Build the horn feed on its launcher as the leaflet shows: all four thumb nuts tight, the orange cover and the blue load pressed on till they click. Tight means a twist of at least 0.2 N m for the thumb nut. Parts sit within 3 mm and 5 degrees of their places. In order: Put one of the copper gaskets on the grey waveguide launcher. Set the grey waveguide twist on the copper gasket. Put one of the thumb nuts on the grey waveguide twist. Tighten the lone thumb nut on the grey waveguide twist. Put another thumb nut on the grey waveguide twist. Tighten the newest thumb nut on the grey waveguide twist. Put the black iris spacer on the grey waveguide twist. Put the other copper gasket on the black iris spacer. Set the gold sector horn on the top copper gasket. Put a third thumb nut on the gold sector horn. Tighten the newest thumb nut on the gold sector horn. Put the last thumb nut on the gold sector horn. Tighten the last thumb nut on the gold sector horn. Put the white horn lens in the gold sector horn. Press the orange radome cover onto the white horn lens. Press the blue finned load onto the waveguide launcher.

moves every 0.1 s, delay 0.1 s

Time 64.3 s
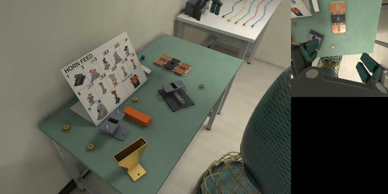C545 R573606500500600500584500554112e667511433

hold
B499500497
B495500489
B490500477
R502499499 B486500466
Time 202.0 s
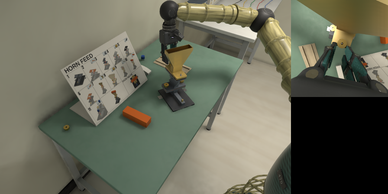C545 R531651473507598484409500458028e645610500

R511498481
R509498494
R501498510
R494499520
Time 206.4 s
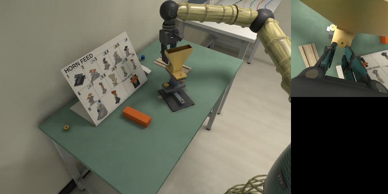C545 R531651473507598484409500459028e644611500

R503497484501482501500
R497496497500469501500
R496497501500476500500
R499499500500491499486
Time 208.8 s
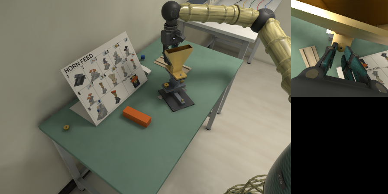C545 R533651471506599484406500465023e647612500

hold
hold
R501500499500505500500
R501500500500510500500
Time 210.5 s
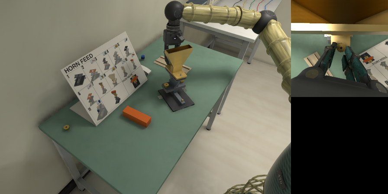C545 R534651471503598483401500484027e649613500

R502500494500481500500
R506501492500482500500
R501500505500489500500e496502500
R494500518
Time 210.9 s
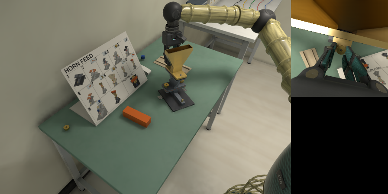C545 R534651469507598484409500460028e647612500

R490500515
R491500502501500500500
R498499485
R507498476
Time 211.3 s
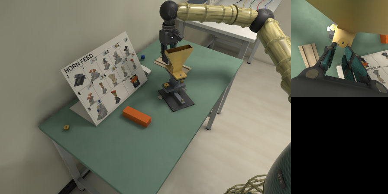C545 R531652473507598484409500459028e645611500

R511498481
R509498494
R501499510
R493499522
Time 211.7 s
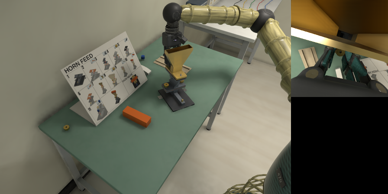C545 R534651468507599485409500458028e646612500

R490500517
R491501505
R498501487
R506499476501497500500
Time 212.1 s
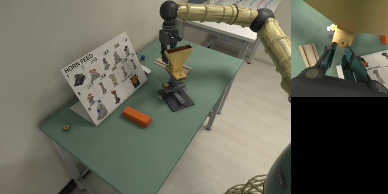C545 R531652473507598484409500459028e644610500

R504497483501482501500
R497496497500469500500
R495497501500476500500
R498499500500491500486
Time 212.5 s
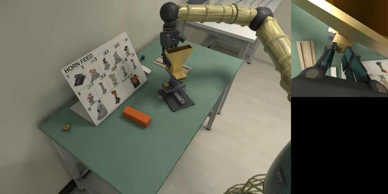C545 R531651470511598487425500434027e641607499

hold
hold
hold
hold
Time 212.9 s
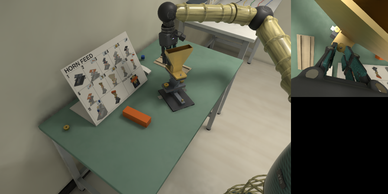C545 R531651469512599488428500431023e642608499

hold
R501501500500508500500e503507502
R501501501500514500500
R501500500500511500500
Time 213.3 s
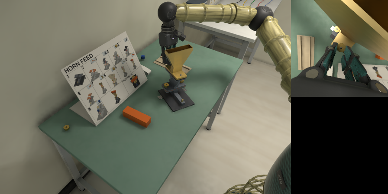C545 R532651470511599487423500436023e642609499

hold
hold
R501500500500509501500
R502500501500515501500
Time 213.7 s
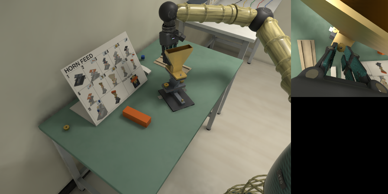C545 R532651470510599486419500442023e644610500

R501500500500511500500
hold
hold
R500500500500505500500
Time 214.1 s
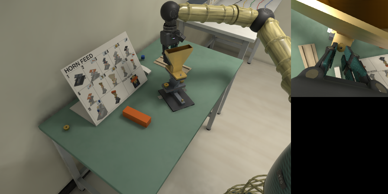C545 R532651470508599485412500453023e645611500

R501500500500510500500
R502500500500511500500
R502500500500510500500
R501500500500507500500
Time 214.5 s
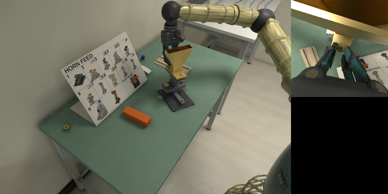C545 R533651470506599484406500465023e647612500

hold
hold
R501500500500505500500
R501500500500510500500
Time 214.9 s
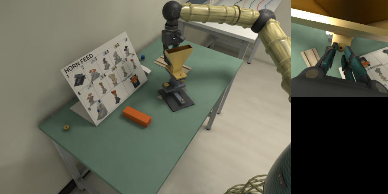C545 R533651471505599484405500469023e647613500

R502500500500512500500
R502500500500511500500
R501500500500507500500
hold
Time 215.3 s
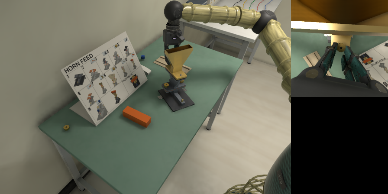C545 R534651471503599483401500485023e649614501

hold
R500500499500500500514
R500500499500500500504
R500500499500498500500
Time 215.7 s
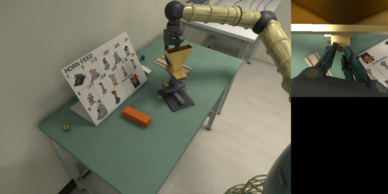C545 R534651471502599483401500486036e649614501

R499500499500492500500
R498500498500485500500
R502501494500481500500
R506501492500482500500
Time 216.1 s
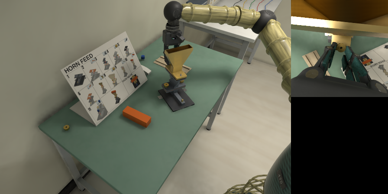C545 R533651470505598483404500471027e648613500

R501500504500489500500
R494500517
R490500515
R491500503
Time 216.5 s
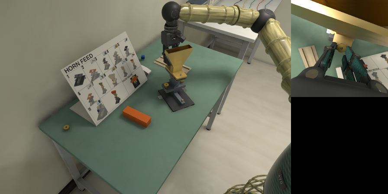C545 R532651473507598484409499459027e645611500

R499499486
R508499476
R511498481501500501500
R509498494
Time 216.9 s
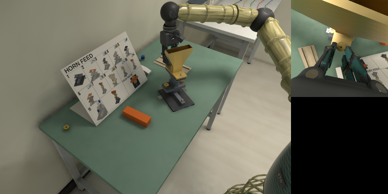C545 R533652469507598484409500458027e646611500

R500499511500500500500
R494499522e498505501
R490500518e494501500
R490502504
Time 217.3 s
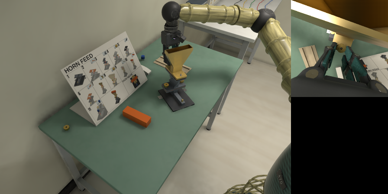C545 R532651473507599484409500458028e645612500

R498500486
R507498475501497500500
R504497483501482500500
R497496497500469500500
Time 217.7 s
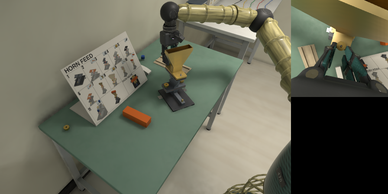C545 R533652469508599485412500453027e643610499

R495498501500476500500
R498498500500491500486
R500499500
hold
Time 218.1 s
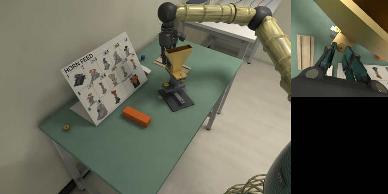C545 R532651469512599488428501431025e641608499

hold
hold
hold
R500500501499508501500
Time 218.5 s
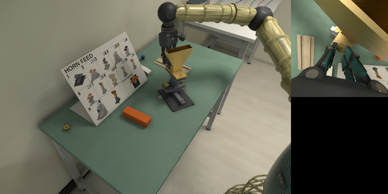C545 R532651469512599488428501431024e641608499

R501500501500514501500
R500500501500511501500
hold
R499500500
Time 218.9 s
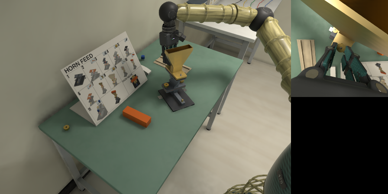C545 R532651470510598486419500441024e643609499

hold
R499500500500502500500
R500500501500509500500
R501500501500514501500
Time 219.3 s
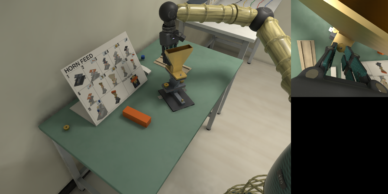C545 R532651470510598485417500445024e644610500

R501500501500510501500
R500500501500504500500
hold
hold
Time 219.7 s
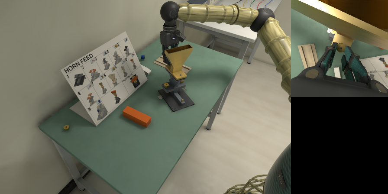C545 R532651470508598484412500452024e645611500

R500500500501506500500
R501500501501510500500
R501500501500512500500
R501500501500511500500
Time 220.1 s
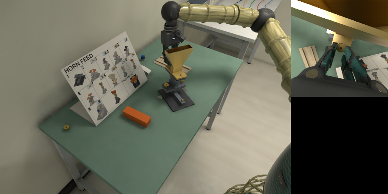C545 R533651470506598484407500463024e646611500

R501500501500507500500
hold
hold
R500500500501505500500
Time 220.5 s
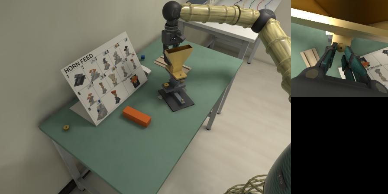C545 R533651470506598483405500468024e647612500

R501500500501510500500
R502500501500513500500
R502500501500512500500
R501500501500508500500
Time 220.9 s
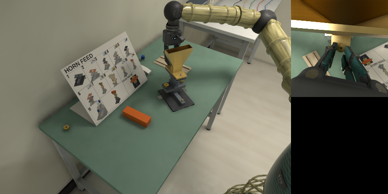C545 R534651471503598483401500484024e649613501

hold
R500500500
hold
R500500500501500500515
R500500500501500500503
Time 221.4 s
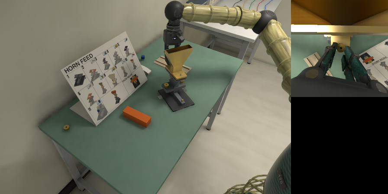C545 R534651471502599483401500486027e649614501

R500500500500499500500
R499500499500492500500
R498500498500485500500
R502500493500481500500
